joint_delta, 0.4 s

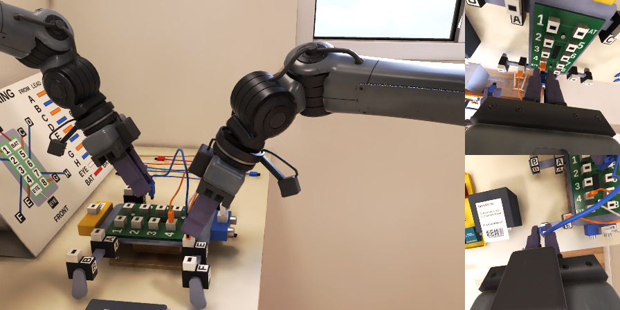R joints 24 11 -64 92 -58 -46 36, 294 127 155, -1 47 -88, 100 1 0, 13. L joints 35 54 -63 89 -57 0 19, 414 243 151, 1 -50 -87, 100 1 0, 13. Torso joints 661. Base. Camera -272 1 504, 92 11 -38, 12 -99 0

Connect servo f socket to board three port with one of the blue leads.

R495499476449569523436487 L488468485439527504460487 B500500500
